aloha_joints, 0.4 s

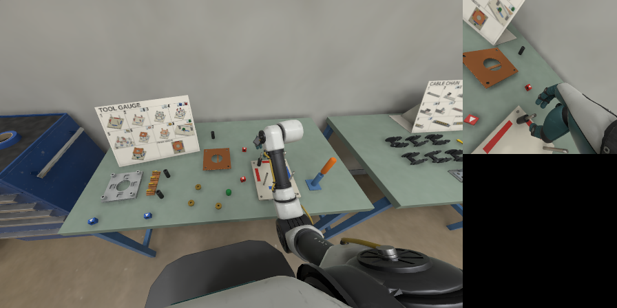R joints 22 9 109 12 -93 -4, 517 -259 975, 0 -2 -100, 99 13 0, 40, tips 15 19 124, 24 75 125, 7 75 125, -10 41 63, -21 38 57. Torso joints 402. Base. Head -12 48. Camera 74 -20 1503, 65 -14 -75, -21 -98 0
[0.378, 0.152, 1.909, 0.210, -1.624, -0.062, 0.42, 0.015, 0.019, 0.124, 0.024, 0.075, 0.125, 0.007, 0.075, 0.125, -0.010, 0.041, 0.063, -0.021, 0.038, 0.057, 0.402, 0.000, 0.000, 0.000, -0.210, 0.838]

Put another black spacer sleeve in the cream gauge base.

[0.411, 0.163, 1.930, 0.233, -1.679, -0.044, 0.42, 0.015, 0.019, 0.124, 0.023, 0.074, 0.125, 0.007, 0.074, 0.125, -0.010, 0.041, 0.065, -0.021, 0.038, 0.059, 0.402, 0.000, 0.000, 0.000, -0.210, 0.838]
